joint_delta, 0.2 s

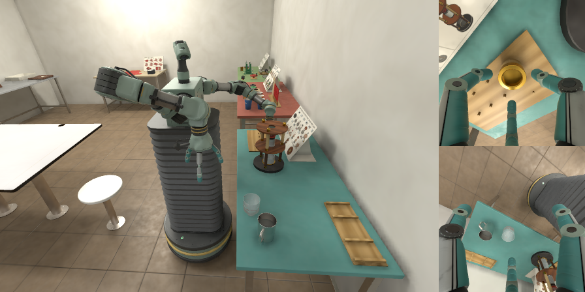R joints 39 133 -48 138 -89 78 80, 172 -471 376, 0 0 -100, 0 100 0, 142, tips 0 -82 147, 71 41 147, -71 41 147. L joints 78 40 -107 72 -113 75 -89, 555 318 86, 0 0 -100, -20 -98 0, 75, tips 0 46 147, 40 -23 147, -40 -23 146. Torso joints 412. Base. Camera 303 -1150 867, -8 86 -50, 100 7 -4

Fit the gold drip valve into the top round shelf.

R499500500500500500500500m500500500 L482491503480501485497501t500500500i500500500m499500500 B500500500
